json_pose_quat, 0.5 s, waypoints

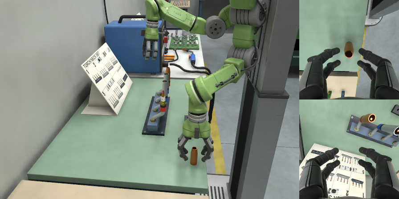R 415 -186 251, 13 5 -99, -34 94 0, 50, tips 18 -33 146, 18 33 146, -18 32 146, -18 -33 146. L 182 345 56, 0 0 -100, -100 0 0, 46, tips 18 31 147, 18 -31 146, -18 -31 146, -18 31 146. Base. Camera 230 1089 652, 13 -88 -45, -99 -13 -3
{"right": {"position": [0.415, -0.186, 0.251], "rotation": [0.067, -0.174, 0.982, 0.012], "gripper": 0.050, "thumb": [0.018, -0.033, 0.146], "index": [0.018, 0.033, 0.146], "middle": [-0.018, 0.032, 0.146], "ring": [-0.018, -0.033, 0.146]}, "left": {"position": [0.182, 0.345, 0.056], "rotation": [0.001, 0.707, -0.707, 0.000], "gripper": 0.046, "thumb": [0.018, 0.031, 0.147], "index": [0.018, -0.031, 0.146], "middle": [-0.018, -0.031, 0.146], "ring": [-0.018, 0.031, 0.146]}, "base": [0.000, 0.000, 0.000]}

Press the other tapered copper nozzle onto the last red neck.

{"right": {"rotation": [0.066, -0.175, 0.982, 0.012], "middle": [-0.018, 0.033, 0.146], "ring": [-0.018, -0.034, 0.146]}, "left": {"position": [0.183, 0.345, 0.049]}, "base": [0.000, 0.000, -0.001]}
